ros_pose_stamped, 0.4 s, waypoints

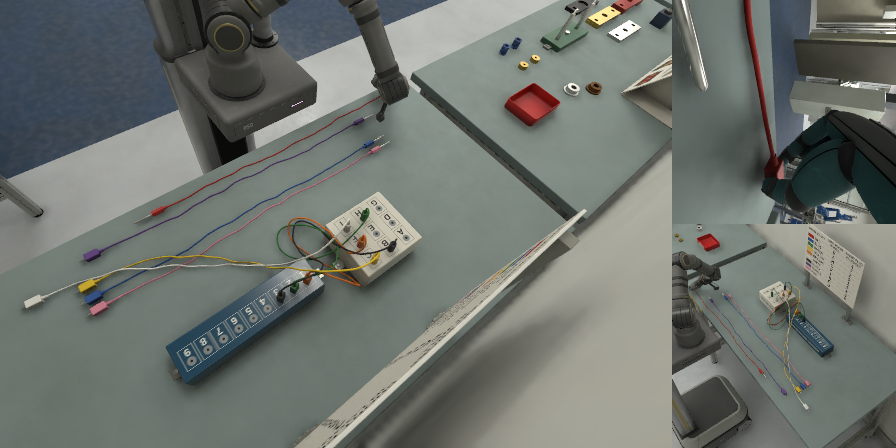R 258 398 16, 0 71 -71, -100 0 1, 4, tips 12 28 103, 13 52 105, 5 38 53. Base. Camera 804 -329 747, -33 36 -87, 62 78 10
pose: {position: {x: 0.2582, y: 0.3978, z: 0.0156}, orientation: {x: -0.652, y: 0.655, z: 0.272, w: 0.268}}
gripper: {position: 0.0041}
thumb: {thumb_x: 0.0123, thumb_y: 0.0281, thumb_z: 0.1034}
index: {index_x: 0.0129, index_y: 0.0519, index_z: 0.1047}
middle: {middle_x: 0.0054, middle_y: 0.0376, middle_z: 0.0529}
base: {forward: 0.0000, left: 0.0000, turn_left: 0.000}

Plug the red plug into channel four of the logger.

pose: {position: {x: 0.2580, y: 0.3852, z: 0.0506}, orientation: {x: -0.652, y: 0.655, z: 0.272, w: 0.268}}
gripper: {position: 0.0000}
thumb: {thumb_x: 0.0134, thumb_y: 0.0340, thumb_z: 0.1024}
index: {index_x: 0.0149, index_y: 0.0439, index_z: 0.1027}
middle: {middle_x: 0.0054, middle_y: 0.0376, middle_z: 0.0527}
base: {forward: 0.0000, left: -0.0002, turn_left: 0.000}
